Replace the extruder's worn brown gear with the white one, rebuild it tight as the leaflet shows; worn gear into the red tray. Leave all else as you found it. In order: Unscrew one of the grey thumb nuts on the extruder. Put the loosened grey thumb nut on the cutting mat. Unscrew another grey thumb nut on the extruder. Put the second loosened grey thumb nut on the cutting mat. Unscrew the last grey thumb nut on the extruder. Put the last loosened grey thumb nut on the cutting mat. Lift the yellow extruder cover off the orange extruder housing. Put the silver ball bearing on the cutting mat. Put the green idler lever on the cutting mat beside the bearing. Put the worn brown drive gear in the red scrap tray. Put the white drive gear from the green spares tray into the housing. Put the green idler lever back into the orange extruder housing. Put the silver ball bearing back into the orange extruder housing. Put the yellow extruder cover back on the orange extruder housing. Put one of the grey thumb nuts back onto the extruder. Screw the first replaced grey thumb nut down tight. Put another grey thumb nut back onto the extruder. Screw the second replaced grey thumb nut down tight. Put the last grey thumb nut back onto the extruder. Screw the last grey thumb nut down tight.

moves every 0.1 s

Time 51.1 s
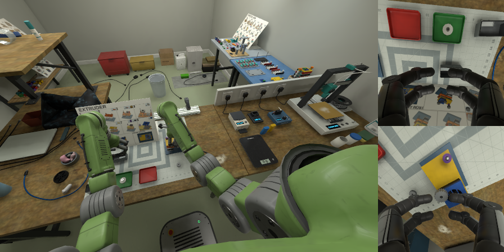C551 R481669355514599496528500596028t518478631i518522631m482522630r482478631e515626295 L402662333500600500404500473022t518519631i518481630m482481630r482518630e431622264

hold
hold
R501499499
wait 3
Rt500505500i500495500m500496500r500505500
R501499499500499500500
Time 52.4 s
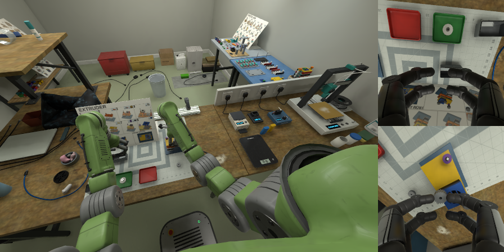C551 R481669355513599496526500597019t518482630i518517630m482515629r482485629e515627295 L402662333500600500404500473022t518519631i518481630m482481630r482518630e431622265

R501499501500486500500t501506497i500490495m500492496r500508496
R501499503500467500500t500506498i500491496m500494498r500506498
R500499505500449500500i500491496
R499499506501440500500t500506498i500490496r500502500e503499493 Le499501501
R497499506501439500500 L501499499
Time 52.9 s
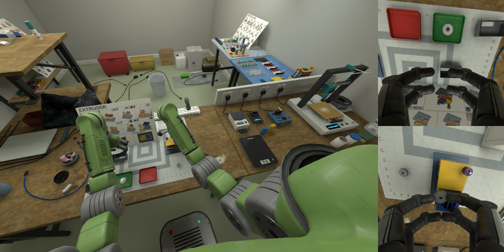C551 R481670358512599507451500587018t519483630i518516631m482508626r482493627e516628293 L402663333500600500404500473022t518519631i518481630m482481630r482518630e431623264

R496500506501439500500
R494500504501438500500
R493500503501438500500
R493500501501438500500i500491496m500500501r500499501
R493500499501439500500t500504498i500492496m500501501r500498501
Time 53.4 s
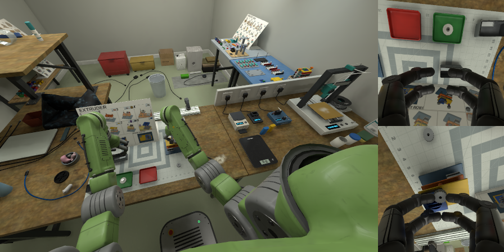C551 R477670361499599515400500494018t519483630i518516631m482508627r482493627e518629290 L402663333500600500404500473022t518519631i518481630m482481630r482518630e431623265

R493500497501439500500i501493497m500502501
R494500496500438500500m500502501r500498501
R495500494500438500500t499503499i501494498m500502501r500498501
R496500493501439500500
R497500492501439501500i501494497
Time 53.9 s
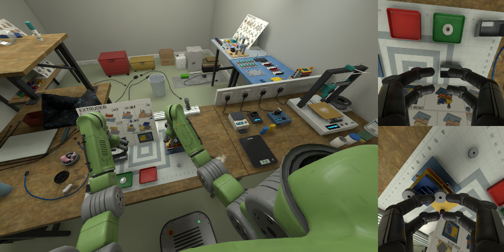C551 R473670358486599506462500408018t518483630i518516631m482510628r482490628e520627290 L402663333500600500404500473022t518519631i518481630m482481630r482518630e431623265

R499500492500438501500i501494497
R501500492500438500500i501494497
R502500492500438500500i501494497
R504500492500439500500i501493497
R506500493500438500500i501493497
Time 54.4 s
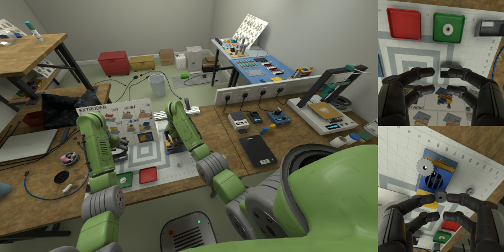C551 R474670353488599490566500425018t518483630i518517631m482511628r482490628e520620293 L402663333500600500404500473022t518519631i518481630m482481630r482518630e431623265

R507500494500438500500i501493497
R508500496499438500500i501493497
R508500498499439500500i501493497
R509500500499438500500i501493497
R508500501500442500500i501493497
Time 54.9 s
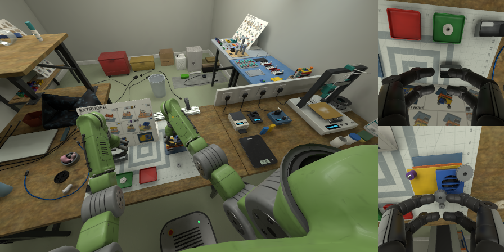C551 R478670352504599484596500527018t518483630i518517630m482511628r482490628e516610296 L402663333500600500404500473022t518519631i518481630m482481630r482518630e431623265

R505500501500463500500
R502500500500486499500
hold
R501500499500500500500
hold
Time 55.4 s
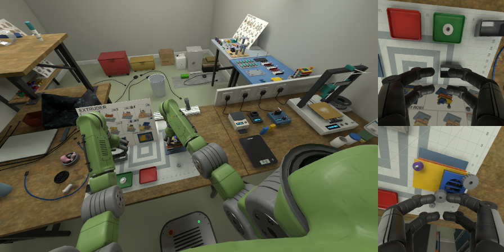C551 R479670352508599486588500548018t518483630i518517630m482511628r482490628e516607296 L402663333500600500404500473022t518519631i518481630m482481630r482518630e431623265

hold
R499500498500507499500i501495498
R498500498500517499500t500501500i500498500
R496500498500535500500t500499500i500501500
R494500498500551500500t500498500i500501500m500502500r500498500
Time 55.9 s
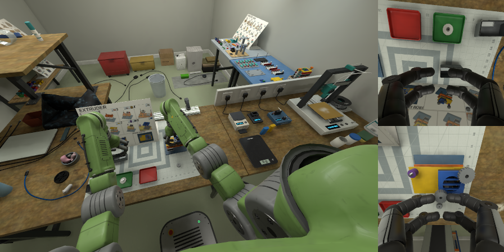C551 R478669352503599484599500515019t518483630i518518631m482511628r482490628e516609296 L402663333500600500404500473022t518519631i518481630m482481630r482518630e431623265

R493500499500560500500t500497500i500502500m500503500r500497500
R493499501500563500500t500497500i500502500m500504500r500496500
R493499502500562501500t500495500i500505500m500507501r500493501
R494499503500562501500t500497500i500505499m500508501r500492501
R496499505500562500500i500502500m500506502r500493502
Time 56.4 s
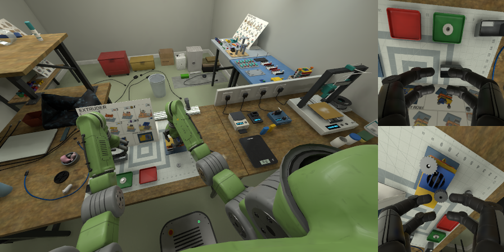C551 R473669354486599491556500417030t518477630i518523630m482519629r482481629e520620293 L402663333500600500404500473022t518519631i518481630m482481630r482518630e431623265

R497499507500562500500m500504501
R499500507500562500500t500501500m500502501
R501500507500562500500
R503499507500561501500r500499500
R504499507500561501500
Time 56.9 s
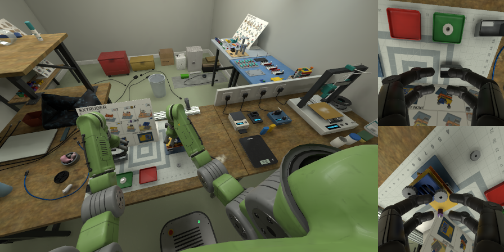C551 R473669358485599508450500413028t518478630i518522631m482521630r482478630e521628290 L402663333500600500404500473022t518519631i518481630m482481630r482518630e431623265

R506500506500562500500
R507500504500562500500
R508499502500562500500
R508499501500562500500
R509499499500562500500
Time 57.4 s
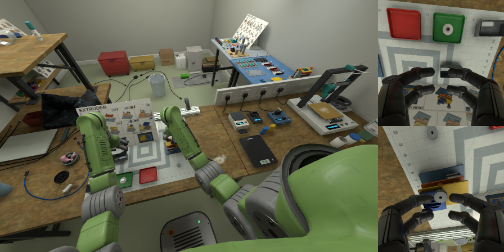C551 R477670361501599516400500508028t518478630i518522631m482521630r482478630e519631289 L402663333500600500404500473022t518519631i518481630m482481630r482518630e431623265

R509499497500561500500
R508499495500561500500
R507499494500561500500
R506500493500562500500
R505500492500561500500
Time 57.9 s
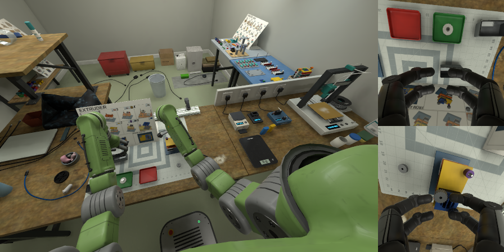C551 R481670358515599507464499593028t518478630i518522631m482521630r482478630e515630293 L402663333500600500404500473022t518519631i518481630m482481630r482518630e431623265

R503500491499561500500
R501500491499557500500
R500499494500537500500
R501499497500514500500
hold
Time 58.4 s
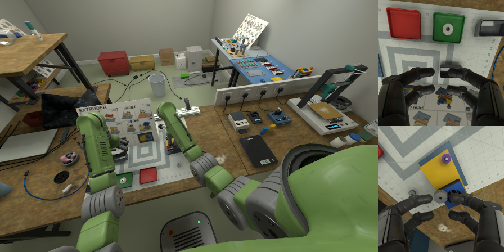C551 R481670355516599495529500596028t518478630i518522631m482521630r482478630e514627296 L402663333500600500404500473022t518519631i518481630m482481630r482518630e431623265

hold
Rt501503500i500497500m500498500r500503500
Rt501505500i500495500m500495500r500505500
R501499499500499500500i500495500
Rt500503500i500495500m500495500r500505500
R501499499500499500500t500498500i500499499m500499500r500501500
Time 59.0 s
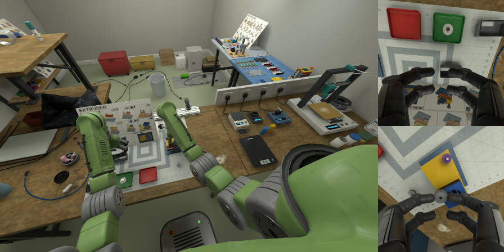C551 R481670355516599495528500596020t519482631i518518631m482517630r482483630e514627296 L402663333500600500404500473022t518519631i518481630m482481630r482518630e431623265

R502500499500498500500t500501498i500495497m500497498r500503498
R502500499500494500500m500497498r500503498
R501499500500486500500t500503499i500493497m500496498r500504498
R501499503500467500500i500494498
R500499506500449500500t500503500m500498500r500503500
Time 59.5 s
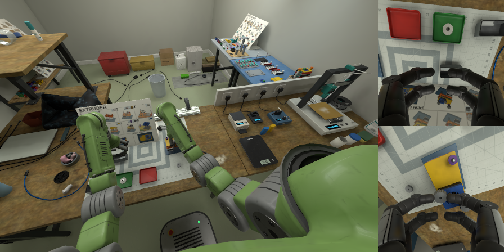C551 R482670356517599499503500600020t519482630i518517630m482513628r482487628e514627295 L402663333500600500404500473022t518519631i518481630m482481630r482518630e431623264

R499499506500440501500i500494498
R498500506500439501500r500501500
R496500505500439500500m500499500
R495500504501438500500t499504498i500493498
R494500503500438500500
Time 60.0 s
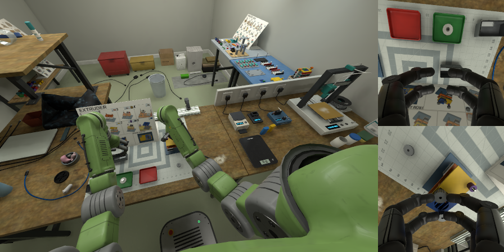C551 R479670360508599514412500548019t519482631i518517630m482511628r482489628e517630291 L402663333500600500404500473022t518519631i518481630m482481630r482518630e431623265

R494500501500438500500t500505497i500492497m500498499r500502499
R493500500500439500500
R493500498500439500500t500506496i500491496m500497498r500503498
R494500496500439500500
R495500495500438500500t500507496i500489495m500497498r500503498
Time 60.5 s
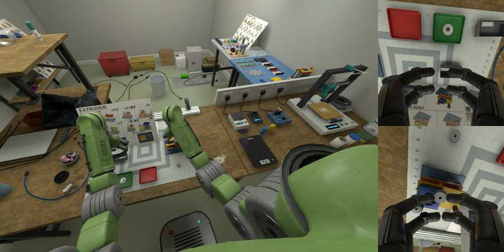C551 R474670360491599513419500442019t518482630i518517630m482508627r482491627e520630289 L402663333500600500404500473022t518519631i518481630m482481630r482518630e431623265

R496500494500438500500
R497500493500439500500
R499500492500439500500
R500500492500438500500
R502500492500438500500
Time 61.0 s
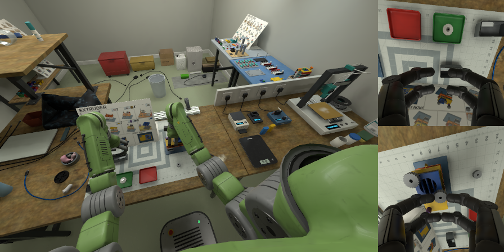C551 R473670356485599498517500401019t519482630i518517630m482507626r482493626e520625292 L402663333500600500404500473022t518519631i518481630m482481630r482518630e430623265

R504500492500438500500i500490496m500500501r500500501
R505500493500438500500
R506500494500438500500t500506497m500501501r500499501
R508500496500439500500i500491496
R508500497500438500500t500505497i500492497r500499500
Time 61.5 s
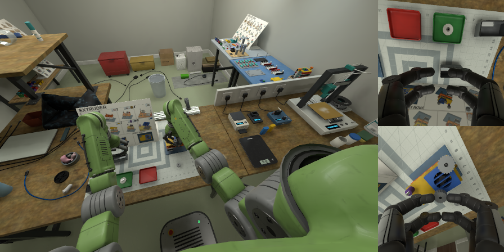C551 R476669352495599486596500472019t519482630i518517630m482508627r482492627e518616295 L402663333500600500404500473022t518519631i518481630m482481630r482518630e430623265

R509500499500438499500m500502501r500498501
R508500500500442499500
R505500500500463500500m500501500r500499500
R502500499500485500500t499506497i500490496m500499499r500501499
Ri500489496m500497499r500503499
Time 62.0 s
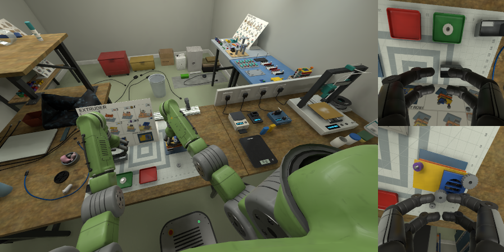C551 R479669352507599487588500548019t519482630i518517630m482509627r482491627e516610295 L402663333500600500404500473022t518519631i518481630m482481630r482518630e431623265

Rm500497499r500503499
R501500498500502500500t500505497i500491497m500499499r500502499
R500500497500507500500t500502499i500497499m500501500r500499500
R499500497500516500500t501500500i500501500m500502501r500498501
R496500497500535500500t500499500i500502500m500503501r500497501
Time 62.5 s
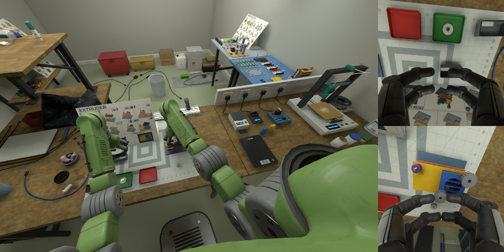C551 R479669352506599487592500539019t518482630i518517630m482508627r482492627e517610295 L402663333500600500404500473022t518519631i518481630m482481630r482518630e431623264

R494500497500552500500t500497500i500502500m500503500r500496500
R493500499500560501500t500496500i500503500m500504500r500496500
R493499501500562501500t500495500i500505500m500508501r500492501
R493499503500562500500t500498500i500503500m500509502r500491502
R494499504500561500500i500501500m500508503r500492503
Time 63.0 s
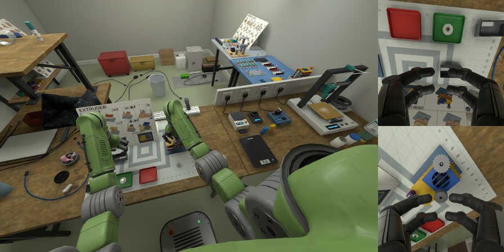C551 R474670353492599488580500440029t518477630i518522630m482516628r482484628e519619294 L402663333500600500404500473022t518519631i518481630m482481630r482518630e431623265

R496499506500561500500m500505502
R497499507500562501500m500503502r500497502
R499499507500562501500m500502501
R501499507500562500500
R503499507500562500500
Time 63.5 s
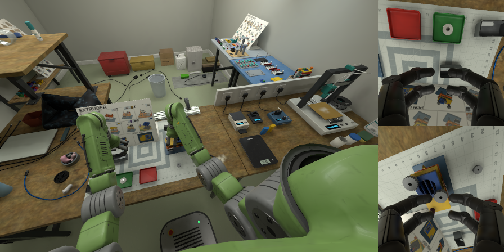C551 R473669357486599503481500402029t518477631i518522630m482521630r482479631e520628291 L402663333500600500404500473022t518519631i518481630m482481630r482518630e431623265

R504499507500562500500
R506500505500562500500
R507499504500561500500
R508499503500561500500
R509499501500562500500
